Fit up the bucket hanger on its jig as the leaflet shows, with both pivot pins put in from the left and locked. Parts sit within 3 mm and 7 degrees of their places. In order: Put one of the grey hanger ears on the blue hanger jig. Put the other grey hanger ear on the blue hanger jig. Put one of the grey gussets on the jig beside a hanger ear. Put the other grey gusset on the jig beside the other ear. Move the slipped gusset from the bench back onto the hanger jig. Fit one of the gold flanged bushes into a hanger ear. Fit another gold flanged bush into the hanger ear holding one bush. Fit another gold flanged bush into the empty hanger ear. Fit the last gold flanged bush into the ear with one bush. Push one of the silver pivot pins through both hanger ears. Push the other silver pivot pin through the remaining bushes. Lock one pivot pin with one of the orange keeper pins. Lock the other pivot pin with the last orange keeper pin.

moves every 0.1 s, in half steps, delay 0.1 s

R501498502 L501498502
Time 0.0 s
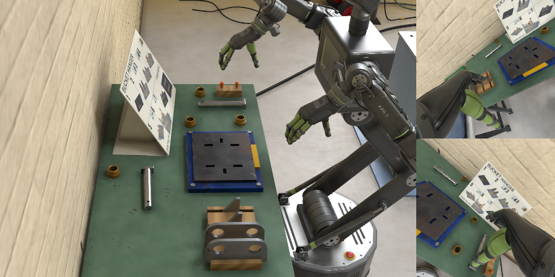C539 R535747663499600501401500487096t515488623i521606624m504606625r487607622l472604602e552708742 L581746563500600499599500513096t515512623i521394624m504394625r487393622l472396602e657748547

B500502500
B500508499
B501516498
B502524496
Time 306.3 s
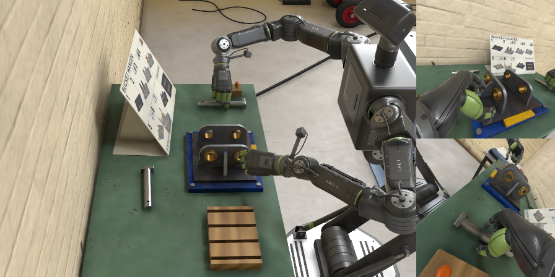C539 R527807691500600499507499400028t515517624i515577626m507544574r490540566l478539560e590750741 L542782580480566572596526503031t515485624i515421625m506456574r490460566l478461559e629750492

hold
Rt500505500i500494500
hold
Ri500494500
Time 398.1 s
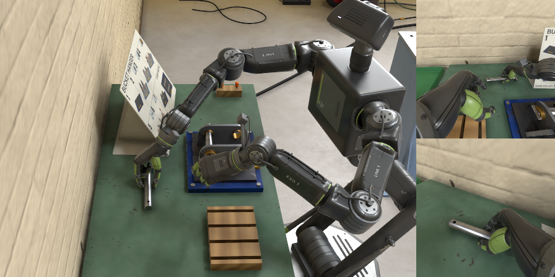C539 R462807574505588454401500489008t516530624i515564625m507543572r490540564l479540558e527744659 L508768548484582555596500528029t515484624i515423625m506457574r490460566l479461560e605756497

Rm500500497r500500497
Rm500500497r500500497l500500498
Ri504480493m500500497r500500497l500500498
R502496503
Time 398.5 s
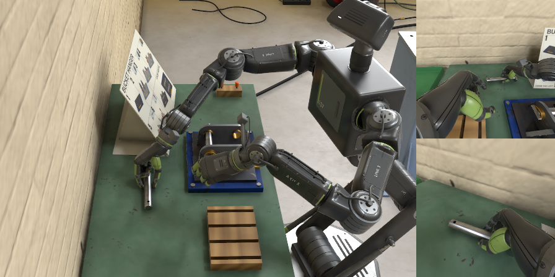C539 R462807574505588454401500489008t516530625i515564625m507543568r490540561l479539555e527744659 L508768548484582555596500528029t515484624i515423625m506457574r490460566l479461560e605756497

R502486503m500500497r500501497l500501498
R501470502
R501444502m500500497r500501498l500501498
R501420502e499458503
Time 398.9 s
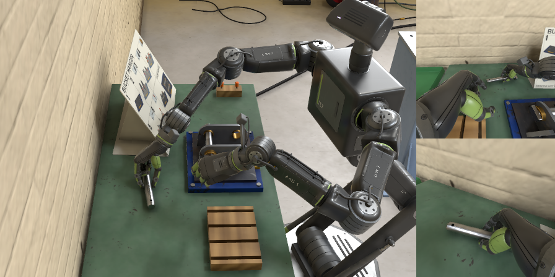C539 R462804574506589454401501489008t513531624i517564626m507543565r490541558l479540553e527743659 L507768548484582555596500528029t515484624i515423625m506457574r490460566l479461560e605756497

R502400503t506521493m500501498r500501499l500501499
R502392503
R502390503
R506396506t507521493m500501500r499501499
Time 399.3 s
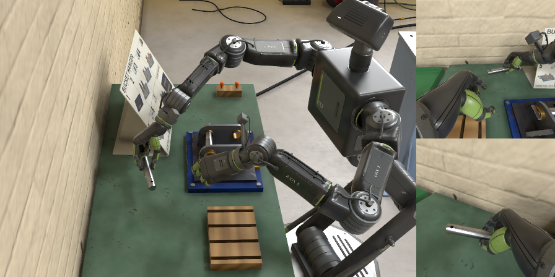C539 R462784574505588454401500489008t513531624i517564626m507544563r490542557l478541551e528733661 L508768548484582555596500528029t515484624i515423625m506457574r490460566l479461560e605756497

R520402509e508450512
R542414513e510444527
R567442523e510444546
R585472529
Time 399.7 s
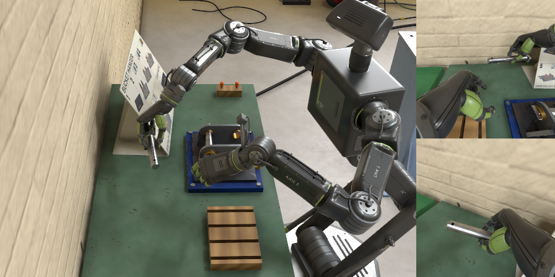C539 R468765575505588453401500489009t516531625i517564626m507545563r490542556l478542551e529722665 L507768548484582555596500528029t515484624i515423625m506457574r490460566l479461560e605756497

R581488526
R563494521
R535496513
hold
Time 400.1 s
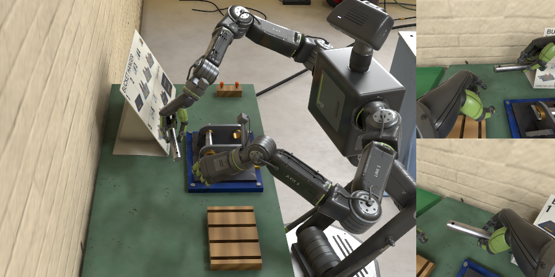C539 R483764580505588454401500490009t516530625i517564626m507545563r490542556l478542551e532714676 L508768548484582555596500528029t515484624i515423625m506457574r490460566l479461560e605756497

hold
Rt505521492
hold
B498493500
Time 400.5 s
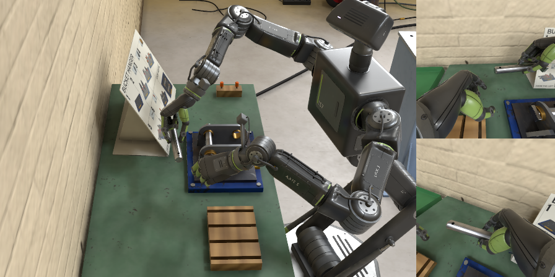C539 R483764580505588454401500489009t516531624i517564626m507545563r490542556l478542551e532714677 L507768548484582555596500528029t515484624i515423625m506457574r490460566l479461560e605756497

B495482500
B492470501
B489459501
B486449501
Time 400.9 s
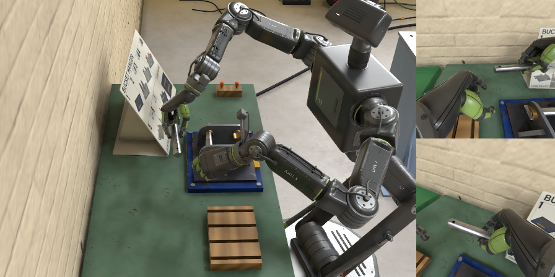C539 R483764589505589454401500489009t517531624i517564626m507545563r490542556l478542551e532714685 L508768557484581556596500528029t515484624i515423625m506457574r490460566l479461560e605756504

B484443501
B483441501
B483441501
B484443501
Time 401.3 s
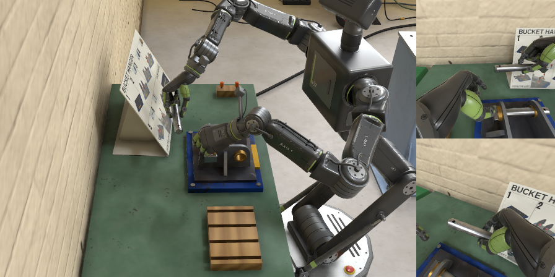C539 R483764616505588453401500489009t517531624i517564626m507545563r490542556l478542551e531714710 L507768584483582555596500528029t515484624i515423625m506457574r490460566l479461560e605756529

B486448501
B488456501
B491467501
Rt505521493 B494478501
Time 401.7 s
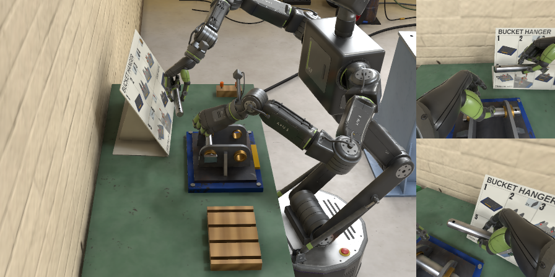C539 R483764638506588453401500489009t517531624i517564626m507545563r490542556l478542551e530714732 L507768606483582555596500529029t515484624i515423625m506457574r490460566l479461560e605756553

hold
hold
hold
hold
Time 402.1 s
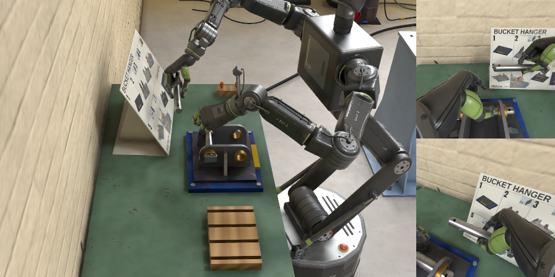C539 R483764640506588454401500488009t519530624i517564626m507545563r490542556l478542551e530714738 L507768608483582555596500529029t515484624i515423625m506457574r490460566l479461560e605756558

hold
hold
hold
hold
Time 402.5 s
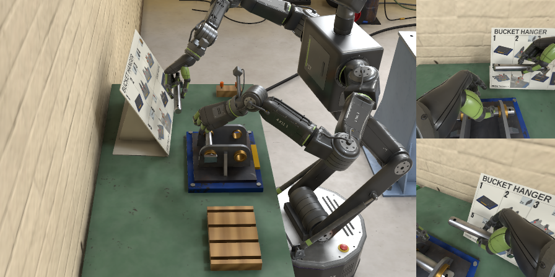C539 R483764641505588454401500489009t519530624i517564626m507545563r490542556l478542551e530714738 L507768609483582555596500529029t515484624i515423625m506457574r490460566l479461560e605756558

Rt502521493
hold
hold
R507492507500492500500
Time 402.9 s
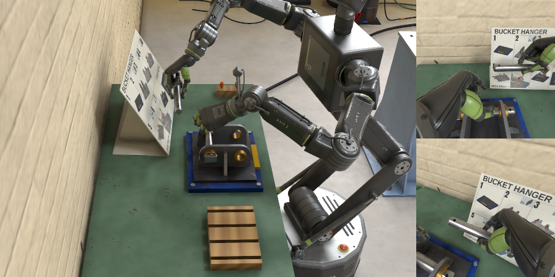C539 R483764640505588454401500488009t518530624i517564626m507545563r490542556l478542551e530714738 L507768608483582555596500529029t515484624i515423625m506457574r490460566l479461560e605756558

R513492513500482500500
R515494516498474501500
R519494519498468501500
R522492519500466500500
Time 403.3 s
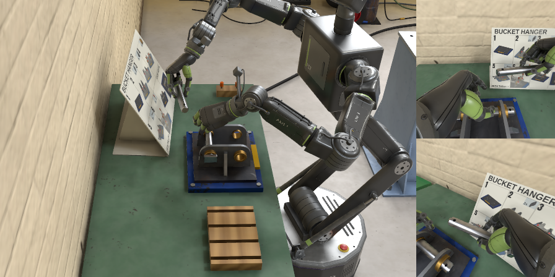C539 R485764642512588455404500474009t518530625i517564626m507545563r490542556l478542551e530716742 L507768609483582555596500529029t515484624i515423625m506457574r490460566l479461560e605756558

R522492519500464500500
R521494518498464501500
R521494518497464499500
R522492516499464498500e496524512
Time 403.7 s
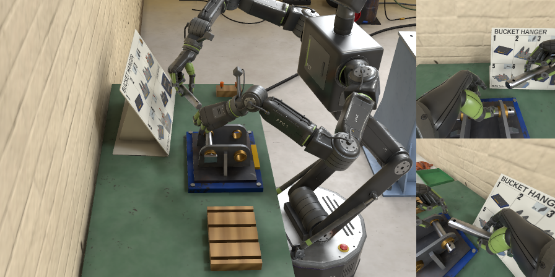C539 R490764646524589460414500449009t518530625i517564626m507545563r490542556l478542551e529721748 L507768609483582555596500529029t515484624i515423625m506457574r490460566l479461560e605756558

R522492516500466500500
R522494516500466500500
R522496516500464500500
R522496516498464501500
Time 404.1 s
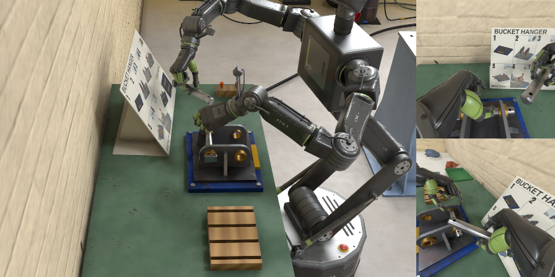C539 R495764649534588468431500428009t518530625i517564626m507545563r490542556l478542551e528727751 L507768609483582555596500529029t515484624i515423625m506457574r490460566l479461560e605756558

R522498516498466501500
R522500516500466500500
R521500515500464500500
R523504514500464500500
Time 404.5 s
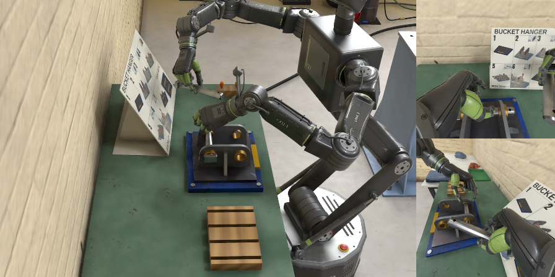C539 R500765653541589478452500412009t518530625i517564626m507545563r490542556l478542551e527733751 L507768609483582555596500529029t515484624i515423625m506457574r490460566l479461560e605756558

R524508515500464500500e495512482
R524512515500464500500
R524514515500466500500
R524524515500466500500
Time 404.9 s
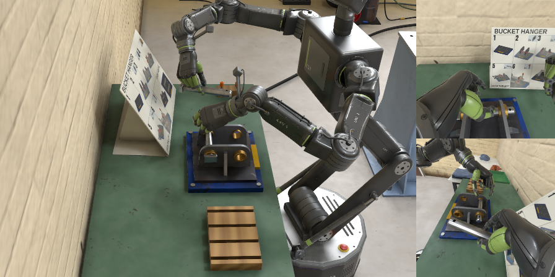C539 R505768656545589490478500402009t518530625i517564626m507545563r490542556l478542551e526737748 L507768609483582555596500529029t515484624i515423625m506457574r490460566l479461560e605756558

R523536514500466500500
R525556513502466499500
R523572514502466499500e497540476 Le497498502
R524588515500466500500e498544475
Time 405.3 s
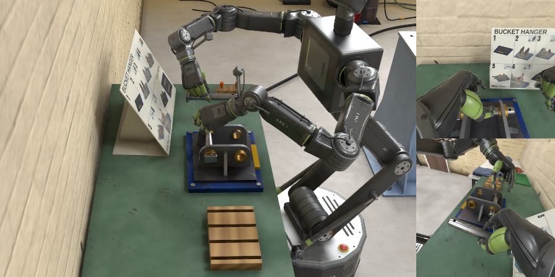C539 R510780659546589502504501400009t518530625i517564626m507545563r490542556l478542551e525743745 L507768609483582555596500529029t515484624i515423625m506457574r490460566l479461560e605756558

R524592515500466500500e500548471
R520580513500470500500e503544472
R518560510500478500500e502532477
R510530505500488500500e502516484
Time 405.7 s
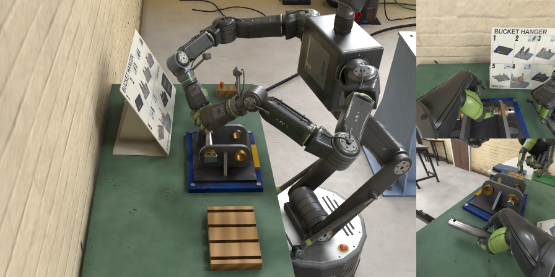C539 R514799662545588513527500404009t518530625i517564626m507545563r490542556l478542551e525753740 L507768609483582555596500529029t515484624i515423625m506457574r490460566l479461560e605756558

R505506504t502521493i502479492e500502493
hold
hold
hold
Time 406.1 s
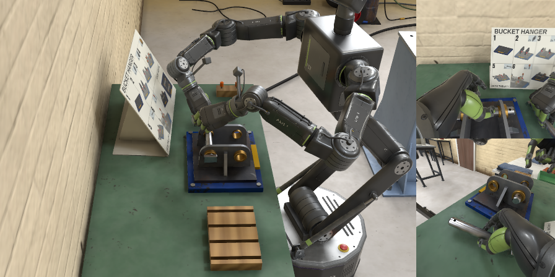C539 R515802663545588515531500405009t518530625i516564625m507545563r490542556l478542551e526755739 L507768609483582555596500529029t515484624i515423625m506457574r490460566l479461560e605756558

hold
R501494502
R501498502
R501500502
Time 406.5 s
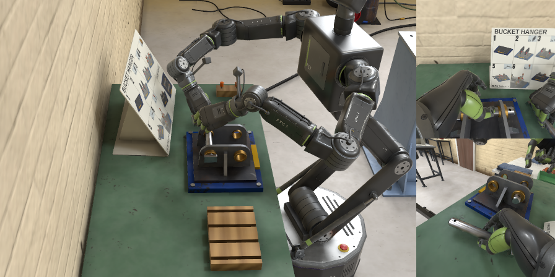C539 R515802663545588515531500405009t518530625i516564625m507545563r490542556l478542551e526755739 L507768609483582555596500529029t515484624i515423625m506457574r490460566l479461560e605756558

R501502502
R501504502
R501504502
R501504502
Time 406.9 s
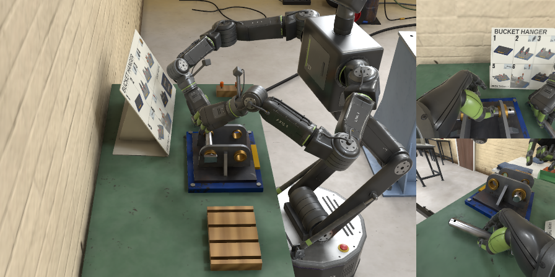C539 R515804663545588515530500405009t518530625i516564625m507545563r490542556l478542551e526756738 L507768609483582555596500529029t515484624i515423625m506457574r490460566l479461560e605756558

R503504501
R503504501
R502502503
R502502503
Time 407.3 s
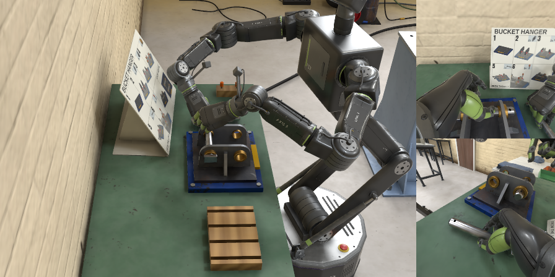C539 R515806662545588515530500405009t518530625i516564625m507545563r490542556l478542551e526757738 L507768609483582555596500529029t515484624i515423625m506457574r490460566l479461560e605756558

R501504502
R501506502
R501494502
Rt501521493
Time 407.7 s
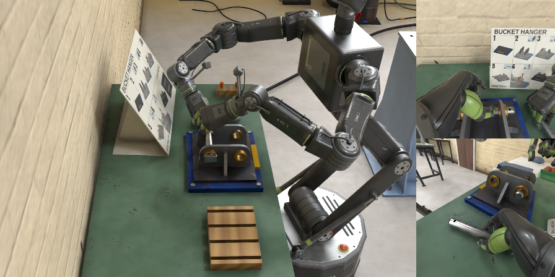C539 R515807662545588514531500405009t518530625i516564625m507545563r490542556l478542551e526758738 L507768609483582555596500529029t515484624i515423625m506457574r490460566l479461560e605756558

hold
hold
R502494503
hold
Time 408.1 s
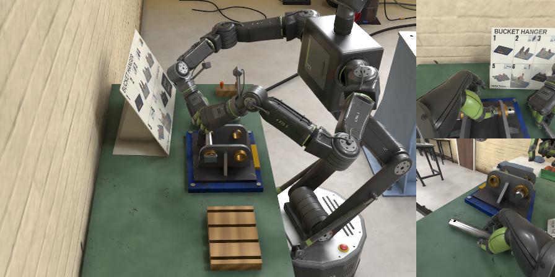C539 R515807662545588515531501405009t518530625i516564625m507545563r490542556l478542551e526758738 L507768609483582555596500529029t515484624i515423625m506457574r490460566l479461560e605756558

R502498503t501513496i501487496
Rt500502500i500498500
Rt500498500i500502500
Rt501496500i501504500
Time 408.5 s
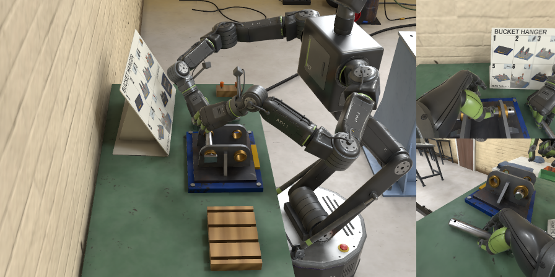C539 R515807663545588515531500405011t517529625i515565626m507545563r490542556l478542551e526758738 L507768609483582555596500529029t515484624i515423625m506457574r490460566l479461560e605756558

Rt500491500i500507500m500500502r500499501l500499501
Rt499490500i500510500m500499505r501497503l500499504
Rt498493500i499506500m500498507r500498506l500499503
Rt498497500m499499508l501499505
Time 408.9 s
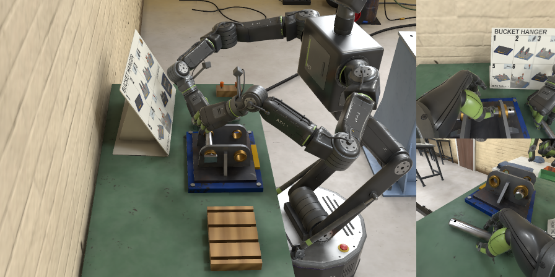C539 R515807663545588515531500405024t517520625i516574626m507544566r490540558l478540553e526758738 L507768609483582555596500529029t515484624i515423625m506457574r490460566l479461560e605756558

Rr500500503l501499504
Rm500500504r500500502l501499504
Rm500500502r500500502
Rt498501499r500500502
Rr500500502l500500501
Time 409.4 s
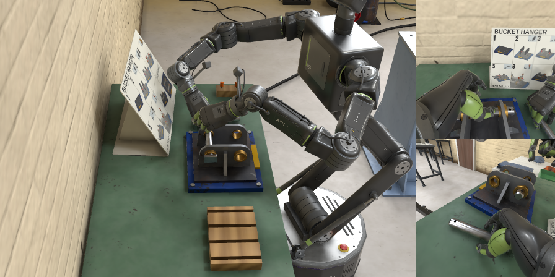C539 R515807663545588515531501405025t516519625i515575626m506543574r490540564l479539559e526758738 L507768609483582555596500529029t515484624i515423625m506457574r490460566l479461560e605756558

Rr500500502
Rt498500500
hold
hold
R501500502
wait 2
R501484502t499489500i500509500 L503498512498508501500t500498500i500503500
R501468502t499485500i500511500 L503498524497518502500t501493499i501507499m500500499r500500499l500500499
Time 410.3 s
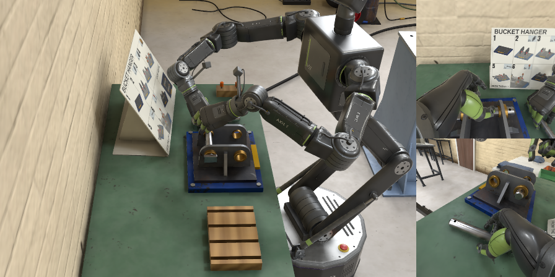C539 R515806663545588515530501405025t515519624i515575626m506543574r490540566l478539560e526758738 L507768609483582555596500528029t515484624i515423625m506457574r490460566l479461560e605756558

R500448507498502501500t500489500 L504496533493526504500t500497500i500503500m500499500r499500500
R500438519500506500500t501497500 L506496539493530504500t500501500i500498500r500500501l500499500
R495440548500514500500e503470560 L505496542493532504500m500500501r500500501l500500501
R494448575500524500500e510474589 L504496543492534503500i500498500
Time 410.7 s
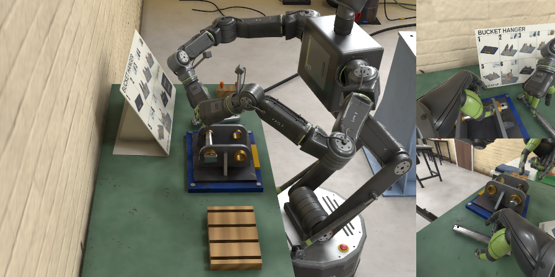C539 R515795665545588513527501404042t514507624i515585626m506544574r490540566l478539560e525754741 L508768616492584554600504508026t515481624i515425625m506456574r490460566l479461559e602757560

R491452589500530500500e522478605 L505496544491534504500
R490454592500530500500e531478604 L505496544492534505500
R490456592501530502500e537480598 L507498543493534504500
R492456591501530502500e542482592 L507498541493532504500
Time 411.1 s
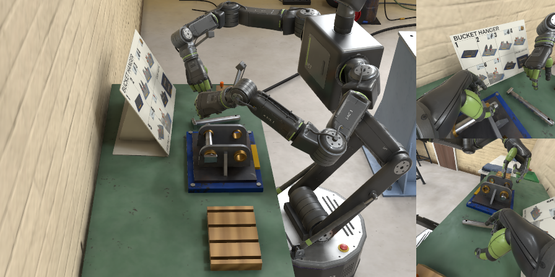C539 R512786684546589503505501400041t515508624i515585626m506544574r490540566l478539560e530748763 L510768625503587549598506482027t515483624i515424625m506457574r490460566l478461560e596756563

R492454588500530500500e544478583 L506496539493532504500
R491454589500530500500 L506498539493532504500
R492456591502530499500 L507498541493534504500
R492454591500530500500 L505496542493534504500
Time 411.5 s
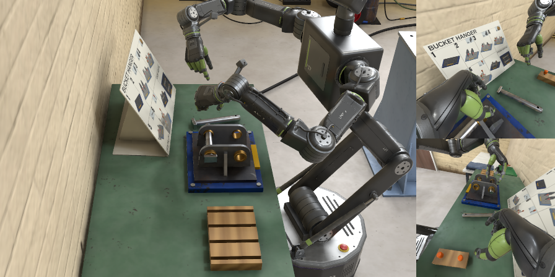C539 R510776703544589492482501402041t515508624i515585626m506544574r490540566l478539560e540744783 L511768633512590542590508458027t515483624i515424625m506457574r490460566l478461560e589758568

R492456588501530502500 L505504542492532503500
R493456585503530501500 L507508541492532503500
R494462573503526501500 L509510540493534504500
R497472554500518500500 L509514540493534504500e470496531
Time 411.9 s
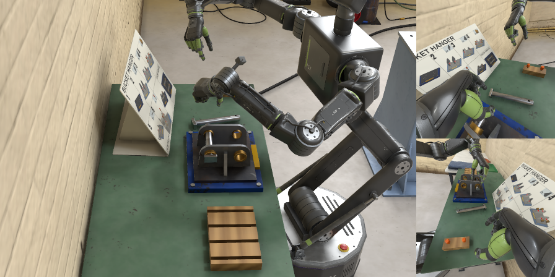C539 R508767722541590483459501409041t515508624i515585626m506544574r490540566l478539560e552742796 L512769642520592533576507436027t515483624i515424625m506457574r490460566l478461560e581757574

R500482529500510500500 L506522539493532504500
L506528539493532504500
L509542540493532504500
L509552540493532504500
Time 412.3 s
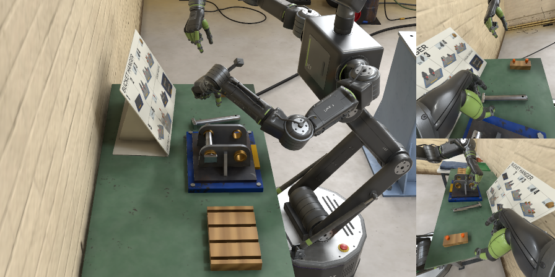C539 R507764728540590480453501412041t515508624i515585626m506544574r490540566l478539560e557741800 L513775651524595522557505418027t515483624i515424625m506457574r490460566l478461560e575757581

L509566540493534504500
L509572540493532504500
L509566532493528504500
L506550525495520503500
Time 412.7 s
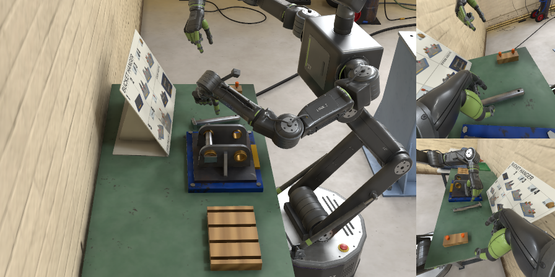C539 R507764728540590480454501411041t515508624i515585626m506544574r490540566l478539560e557741799 L515790660525596511535502406027t515483624i515424625m506457574r490460566l478461560e570763590

L506526513497510502500
L504506502
hold
hold
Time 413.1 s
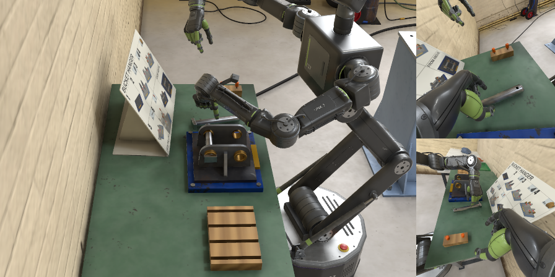C539 R507764728540590480454501411041t515508624i515585626m506544574r490540566l478539560e557741799 L515795662525597507529500404027t515483624i515424625m506457574r490460566l478461560e569765593

L502498499
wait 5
R502496496 L504498495
R504496495
hold
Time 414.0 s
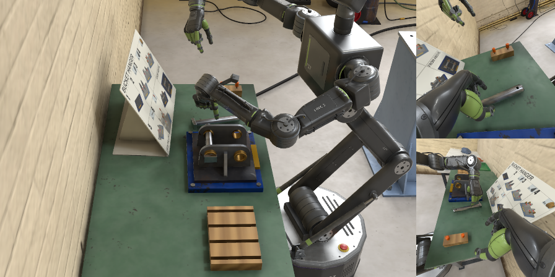C539 R507764728540589480454501411041t515508624i515585626m506544574r490540566l478539560e557741799 L515795662525597507529500404027t515483624i515424625m506457574r490460566l478461560e569766593

hold
L503506501500504500500
L505516504500508500500
L505526504500506500500
